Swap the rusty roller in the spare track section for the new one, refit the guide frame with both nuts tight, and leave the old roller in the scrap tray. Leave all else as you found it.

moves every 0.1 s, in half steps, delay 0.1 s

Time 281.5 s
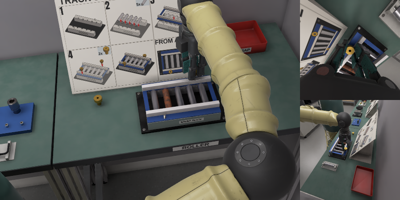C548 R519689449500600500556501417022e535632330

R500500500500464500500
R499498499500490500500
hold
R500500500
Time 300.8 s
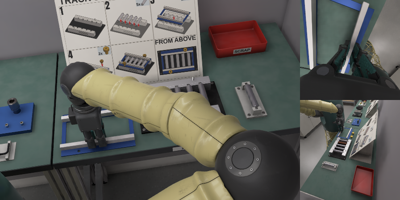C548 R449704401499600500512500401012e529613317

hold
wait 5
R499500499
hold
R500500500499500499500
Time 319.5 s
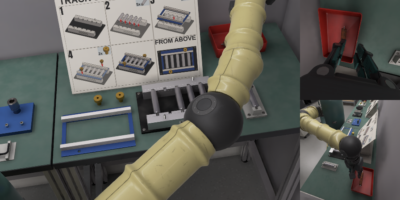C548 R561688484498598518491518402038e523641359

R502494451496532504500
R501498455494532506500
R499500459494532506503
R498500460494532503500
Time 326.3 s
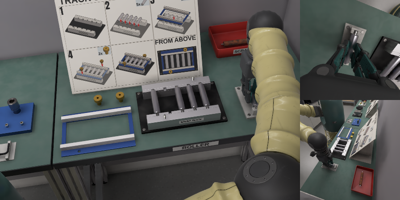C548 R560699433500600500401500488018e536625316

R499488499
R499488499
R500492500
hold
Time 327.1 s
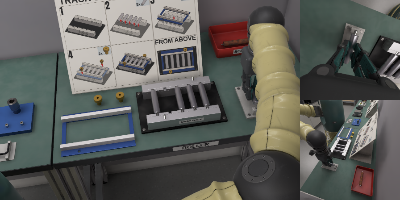C548 R561696433500600500401500488018e535625316

R492472500
R484466498
R476466498
R462472498
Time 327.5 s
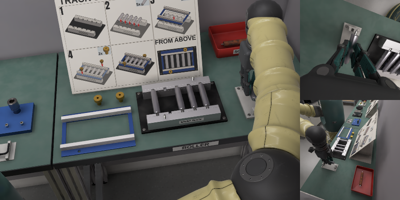C548 R557690433500600501401500488018e534621315

R449478499
R442482500
R441488499
R443496496
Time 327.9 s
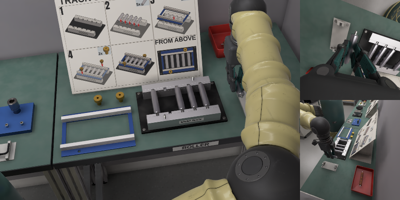C548 R545686432501600500401501488018e532617313

R448500498
R449500499
R446500499
R443500499
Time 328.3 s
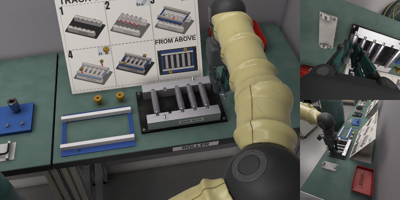C548 R534686432500600501401500488018e531614312

R445500498
R446500496
R448500498
R449502496
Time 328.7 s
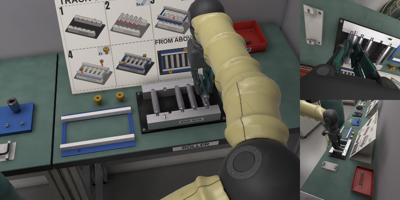C548 R522686431500600501401500488018e529611312

R449504496
R448504498
R445504498
R441508499
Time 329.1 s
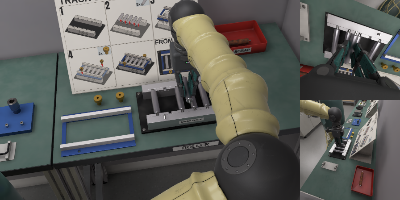C548 R510688431500600500401500488018e527608313

R441512499
R451522498
R465528495
R483528497
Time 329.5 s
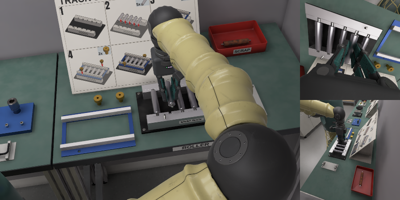C548 R499692430500600500401500488018e526607316

R494524500
R499514501
R500504500
hold
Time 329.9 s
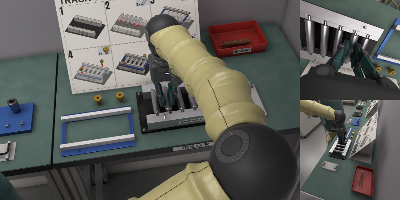C548 R498696430500600500401500488018e526608317

hold
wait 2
R503500500
hold
R503500500
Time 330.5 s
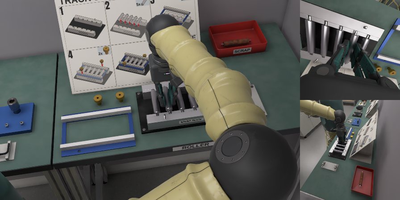C548 R499696430500600500401500488018e526609317

R501502501
hold
hold
hold
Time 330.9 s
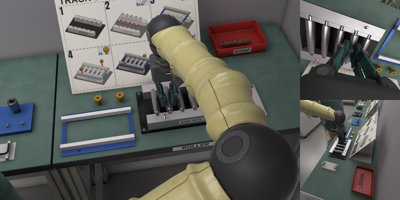C548 R499696430500600500401500488018e526609317

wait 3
R499502501
R500504503
R500506503
R500504500
R500504500
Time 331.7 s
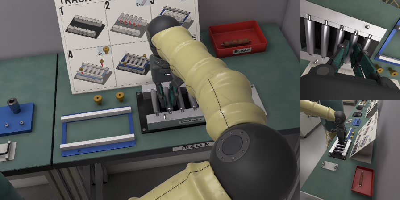C548 R499697431500600500401500488018e527609317

R500504500
R500506500
R500506500
R500506500
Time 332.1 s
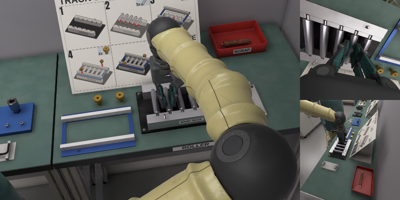C548 R499698431500600500401500488018e527610317

hold
R501508501
R501510501
R500500500
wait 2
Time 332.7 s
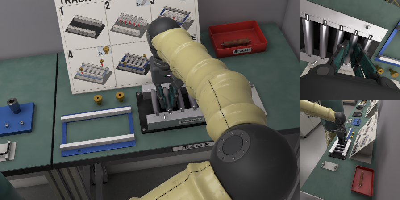C548 R499698431500600500401500488018e527610317

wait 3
R501500501500500500508
hold
R499500501500500500515
R499502501500500500505
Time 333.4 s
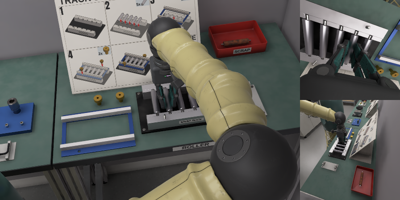C548 R499698431500600500401500488023e527610318

hold
hold
R500498500
hold
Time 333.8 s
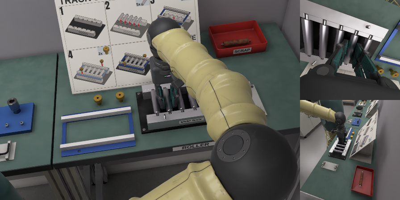C548 R499699431500600500401500488023e527610318

hold
hold
R500494500
R501486501
R500478500
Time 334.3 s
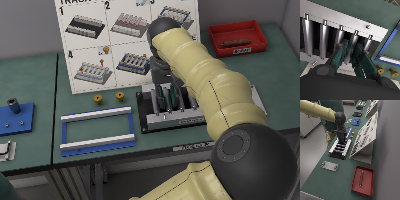C548 R499697431500600500401500488023e527609317

R500476500499500499507
R499474501499498499500
R496474501500496500517
R494476500500494500500
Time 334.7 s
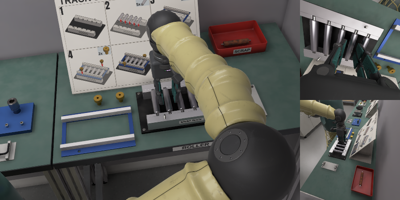C548 R499692431500600500401500487034e525607317

R494476497500494500500
R494482497500496500504
R496490499
R497496500
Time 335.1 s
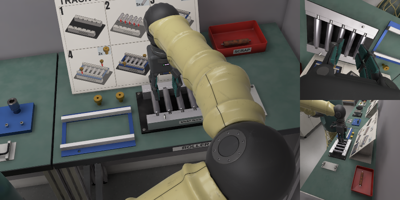C548 R498688430500600500401500483045e525606316

hold
hold
R490496496500492500500
R480492488500484500500
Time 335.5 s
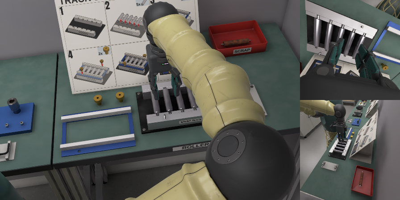C548 R497687430500600500402500481045e525606315

R471488484500476500500
R464488482500470500500
R461492480499468499500
R462496478499468501503
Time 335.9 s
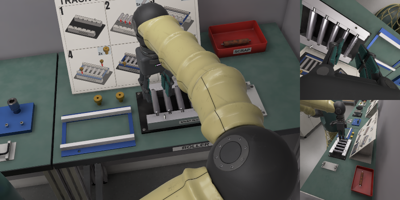C548 R490685426501600500408501461045e525605313

R464498480499468501503
R466500480500470500497
R466502480500470500500
R468502478500468500495
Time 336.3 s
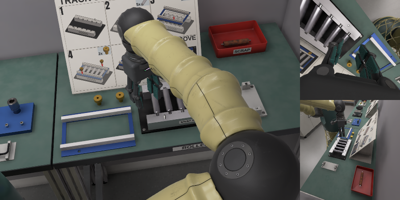C548 R482685421501600500420501440043e526606311

R468502478499468501500
R469502480499470501500
R468502481500468500500
R466502480500468500500
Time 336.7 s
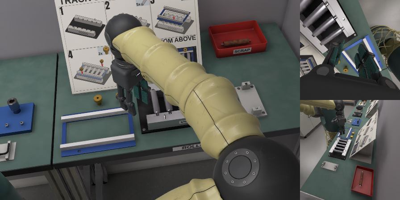C548 R475685417501600500438501422041e527608310

R466502480499470501500
R466504480499468501497
R468504481500468500507
R465502481500470500500
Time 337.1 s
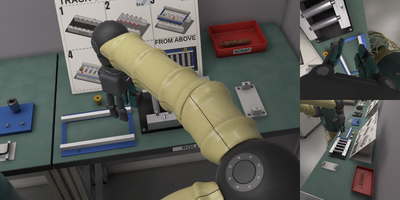C548 R468686412501600500458500409039e528609310

R465502478500470500500
R466506477499468501500
R465506478499468501500
R462508478500468500495
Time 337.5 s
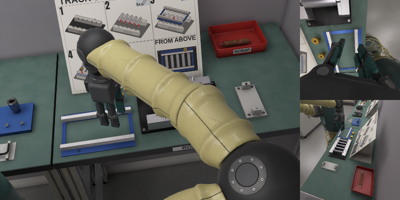C548 R460687407500600500481500402038e529610311

R458516477500468500500
R457526475500470500496
R462540478499472501500
R471548484499474501500
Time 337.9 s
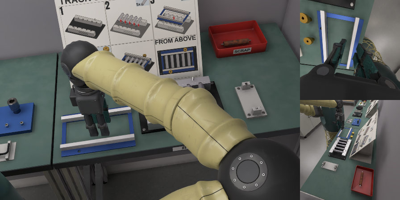C548 R451693402501600500505500400032e530613314

R486542491500484500500
R494530497
R497516500
hold
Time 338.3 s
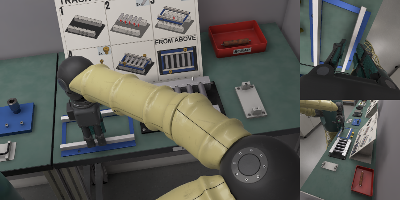C548 R449700401501600500512500401032e531616317

R500500500
hold
hold
R500500500500500500503
R500504500
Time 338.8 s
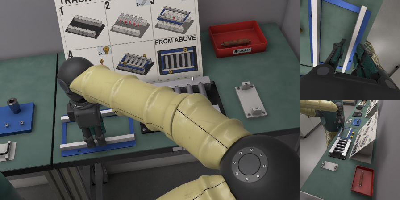C548 R449700401501600500512500401036e531616317

R500508500500500500492
R500510500e506512506
R499510501500500500493
R499512499
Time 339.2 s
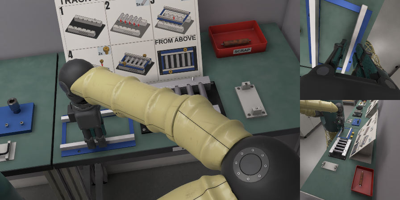C548 R449702401500600500512500401026e532618318

R499510499
R500508497
hold
R500502500
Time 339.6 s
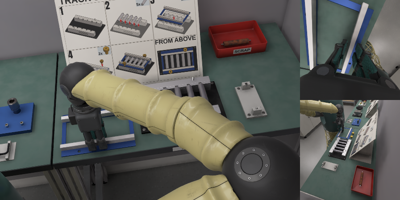C548 R449704400500600500512500401026e532618318

R500500500500500500503
hold
hold
R499500501500500500496
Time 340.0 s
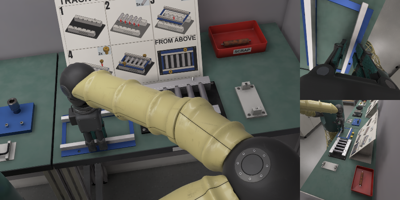C548 R449704400500600500512500401029e532618318

hold
hold
hold
R500500500500500500487
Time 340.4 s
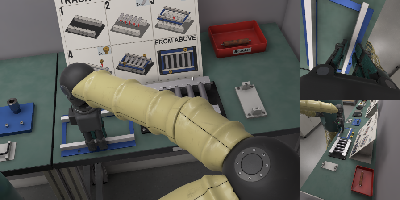C548 R449704401500600500512500401025e532618318

hold
hold
R500500500500500500497
hold
